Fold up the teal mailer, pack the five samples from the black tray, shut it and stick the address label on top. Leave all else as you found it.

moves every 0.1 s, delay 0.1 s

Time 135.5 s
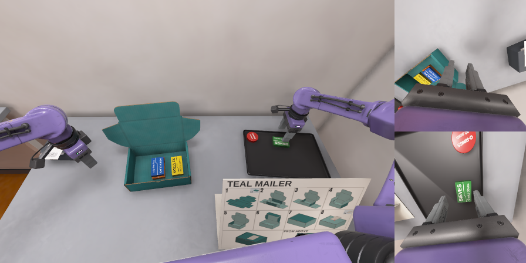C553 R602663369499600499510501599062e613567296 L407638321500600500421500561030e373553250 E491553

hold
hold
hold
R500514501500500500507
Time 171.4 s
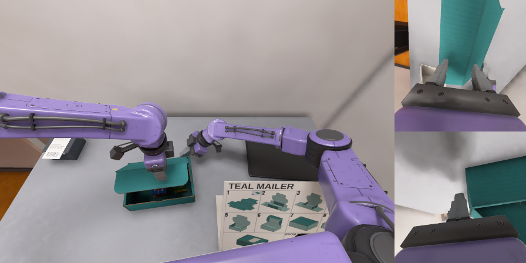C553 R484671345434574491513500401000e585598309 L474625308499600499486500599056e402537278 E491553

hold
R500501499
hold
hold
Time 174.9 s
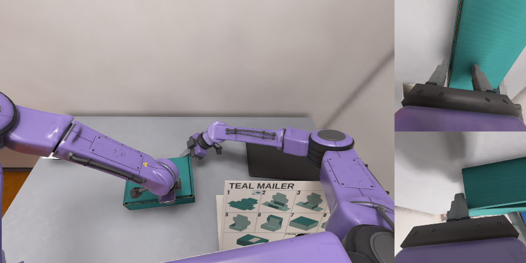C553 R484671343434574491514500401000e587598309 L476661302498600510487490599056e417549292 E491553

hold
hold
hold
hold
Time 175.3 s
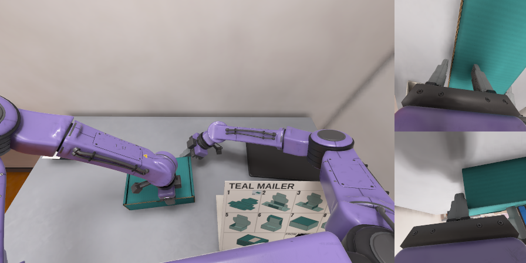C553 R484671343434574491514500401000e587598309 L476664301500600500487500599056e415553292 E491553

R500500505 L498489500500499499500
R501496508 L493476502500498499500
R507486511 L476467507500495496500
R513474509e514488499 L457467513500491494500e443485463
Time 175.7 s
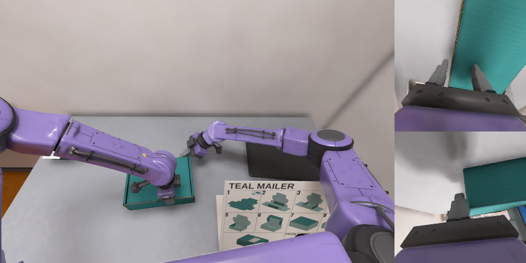C553 R484671344434574491513500401000e586598309 L476661301500600500486500599056e414551291 E491553

R520463508e522483497 L438471518500488492500e426494449
R522457506 L427473521500485490500e423502437
R524454506 L422474522500484490500e428509430
R524456505 L425476522500485490500e440513431
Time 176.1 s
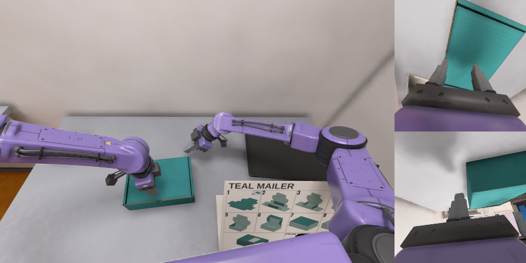C553 R489661347434574491513500401000e592593308 L460650306508600501475501597056e394547277 E491553

R518468504 L446483515500489493500e461513450
R511482502
L489498503
hold
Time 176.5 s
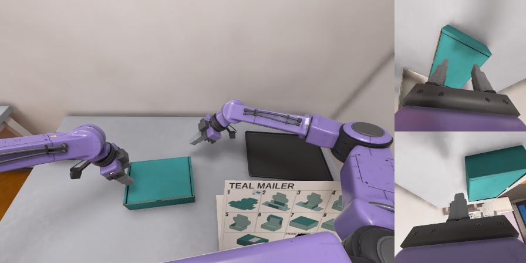C553 R496649349434574491513500401000e599588307 L441644312518598503462504592056e378551259 E491553

hold
R500501500
R501500496499502498500 L485502505501502501504
R505499490498506493500 L460502516503505503500
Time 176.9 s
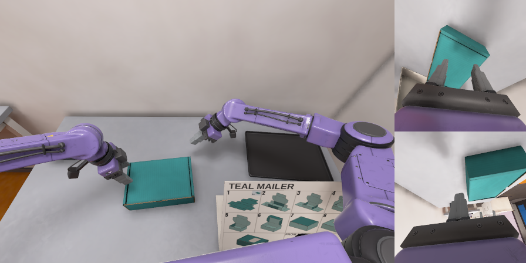C553 R496649349434574491513500401000e598587306 L440644312517598503462504592056e377551258 E491553

R510498484497510489500 L436503526506507504500
R512497481497512486500 L421503532507509505500e484517473
R512497479496512486500 L416504533508510506500e485518474
R513497478496512485500 L414504533508510507500e489518481
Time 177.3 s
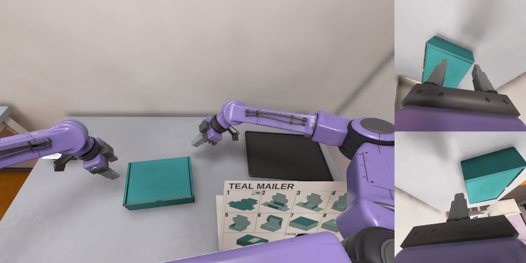C553 R498648345440580494505496400000e600583306 L424644319514599507468498595060e374554252 E491553

R514497478495513485500 L415504534508510507500e492516487
R514497478496513485500 L415503534508510507500
R514497479496513485500 L415504534508510507500
R513497478496512485500 L414503534508510507500
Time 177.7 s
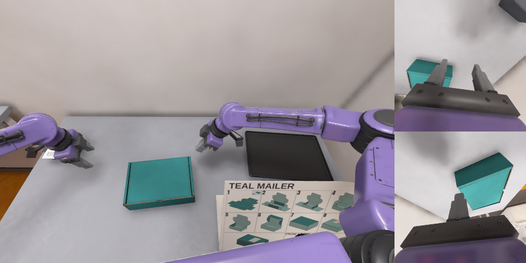C553 R503647338453588498490492401000e602576306 L397645330509599514479489597060e371559248 E491553

R513496478495512485500 L414503534508510507500
R513496477495512485500e494482503 L415503535509510507500
R514496478495512485500e494484503 L417504534509510506500
R513497479496512486500 L421506532509510506500
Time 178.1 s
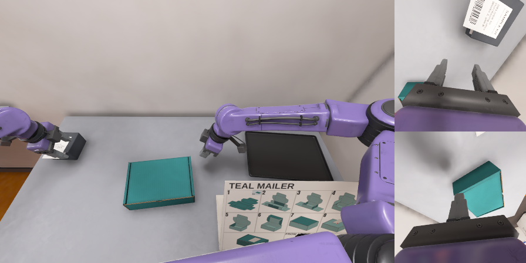C553 R507645331468595499475491404000e601569306 L370646341505598521491480598060e372562251 E491553

R511497482496510488500 L434515522507508505500
R507499487497507492500 L454529508505506504500
R504499493 L475533498503503503500
R502501497499501498500 L489525495
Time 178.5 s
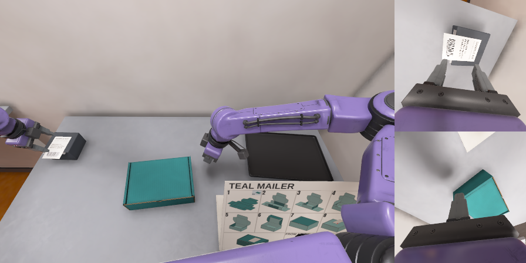C553 R510644325481598498462491408000e599565307 L348649348503596528502472596060e375568259 E491553

R501500499500500499500
hold
hold
hold
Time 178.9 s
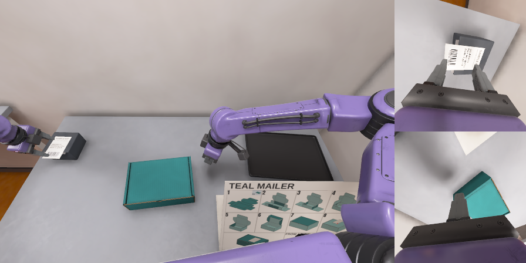C553 R511644324483598498461491408000e598564307 L345655347501596529503471596060e375571260 E491553

L500509497
L500515493500499500500
L500521491
L499521492
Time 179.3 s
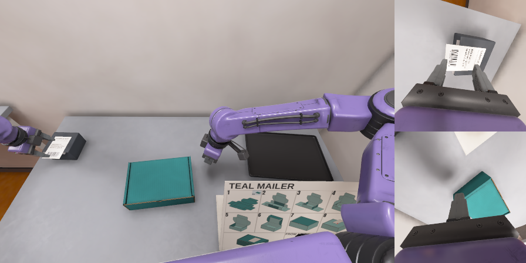C553 R511644324483598498461491408000e598564307 L345657346501596529503471596060e374572259 E491553

L499520496
L500518500
L500516504
L501515505
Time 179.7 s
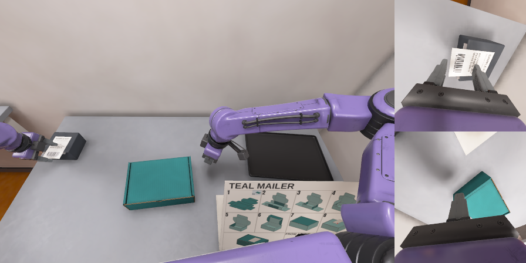C553 R511644324483598498461491408000e598564308 L345663345501596529502471596060e375574260 E491553

L500510506
L501504506
L500497505
L500493503
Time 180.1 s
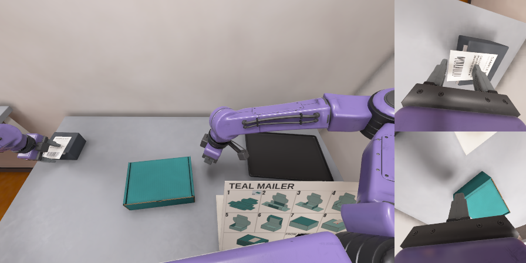C553 R511644324483598498461491408000e598564307 L345667346501596529502471596060e376577263 E491553

L500490502
L500490502
L500490503
L500490504
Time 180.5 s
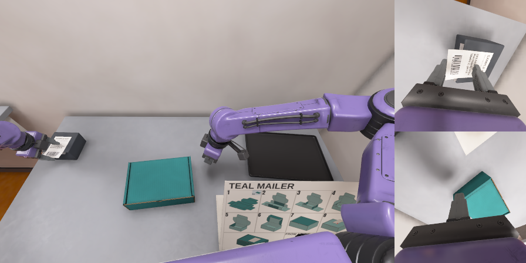C553 R511644324483598498461491408000e598564308 L345664347501596529502471596060e376575263 E491553

L500489504e499499498
L500490504e499499499
L500492503
hold
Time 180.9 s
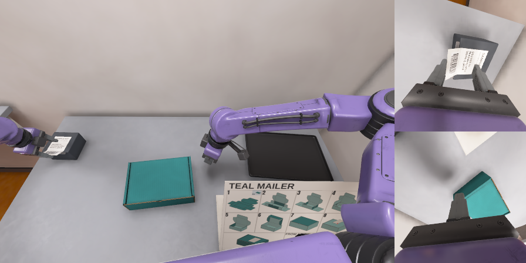C553 R511644324483598498461491408000e598564307 L345660348501596529502471596060e376574262 E491553

hold
hold
hold
L500502498500500500460
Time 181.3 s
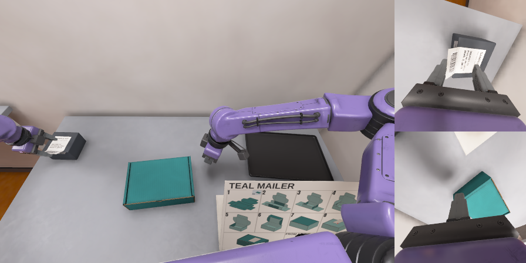C553 R511643324483598498461491408000e598564307 L345659349501596529503471596060e376574262 E491553

L500502496500500500460
L500503494500500500460
L500502494500500500480
hold
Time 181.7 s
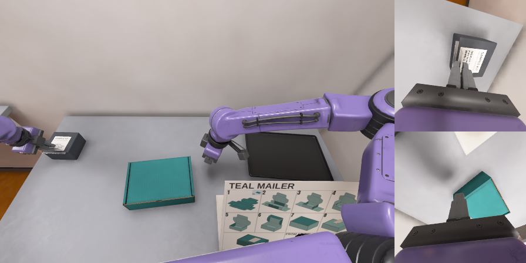C553 R511643324483598498461491408000e598564307 L345659348501596529503471596006e376574262 E491553

hold
hold
hold
hold
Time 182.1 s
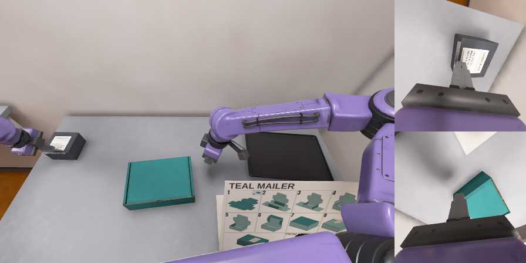C553 R511643324483598498461491408000e598564307 L345659347501596529503471596000e375573260 E491553

hold
L500494500
L500486500
L500477501
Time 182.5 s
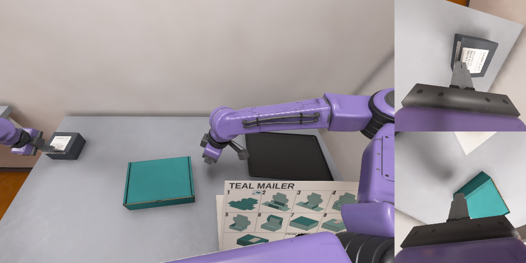C553 R511643324483598498461491408000e598564307 L345659347501596529503471596000e375573260 E491553

L501472502
L503467505
L506463508
L511462508
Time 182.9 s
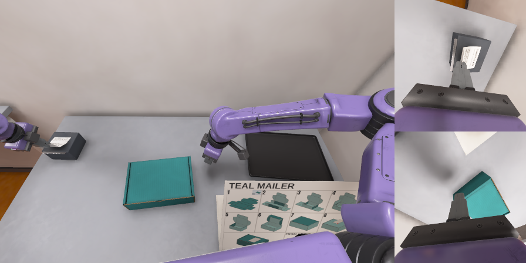C553 R511643324483598498461491408000e598564308 L345651348501596529503471596000e374569259 E491553

L517463506500500500500
L528469500501499500500
L539475494
L552484486501499500500e490489469
